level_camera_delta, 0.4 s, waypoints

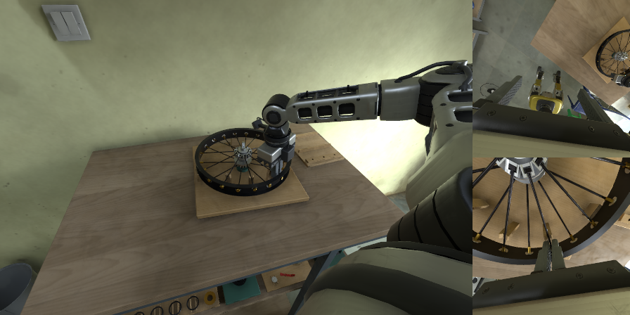R 120 426 453, 11 99 4, 69 -10 72, 5. L -265 -3 163, 0 100 0, 77 0 64, 110. Base. Head -39 39. Camera 507, 0 63 78, 100 0 0

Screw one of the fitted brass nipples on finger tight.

R502502502443488555514 L500500501500500500500 B500500500 E501500
